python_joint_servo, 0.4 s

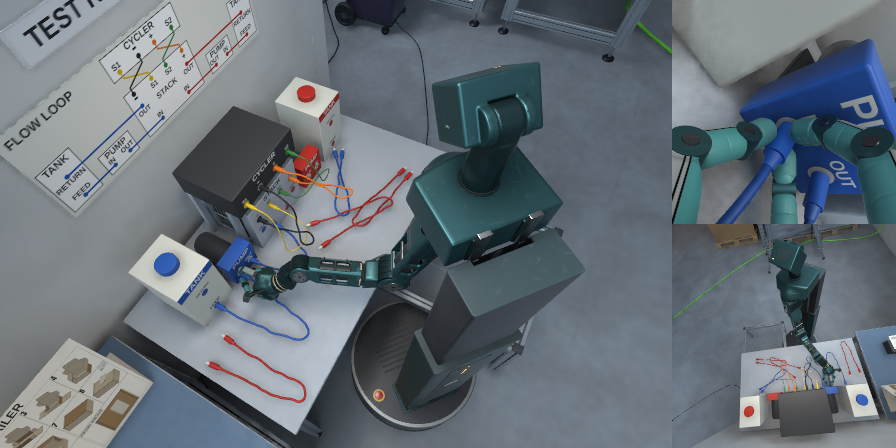R joints -65 9 88 22 -48 57, 340 495 862, 69 60 -41, 72 -53 44, 14, tips 0 -15 150, 12 7 150, -14 8 151. Torso joints 685. Base. Camera -275 332 2055, 49 -13 -86, -36 -93 -6
arm.servo_j([-1.128, 0.162, 1.541, 0.389, -0.842, 0.987])
arm.gripper.move(0.014)
arm.move_thumb(0.000, -0.015, 0.150)
arm.move_index(0.012, 0.007, 0.150)
arm.move_middle(-0.014, 0.008, 0.151)
torso.move(0.685)
base.move(0.000, 0.000, 0.000)

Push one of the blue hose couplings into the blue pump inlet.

arm.servo_j([-1.135, 0.148, 1.570, 0.378, -0.854, 1.002])
arm.gripper.move(0.017)
arm.move_thumb(0.000, -0.016, 0.149)
arm.move_index(0.014, 0.008, 0.150)
arm.move_middle(-0.015, 0.008, 0.150)
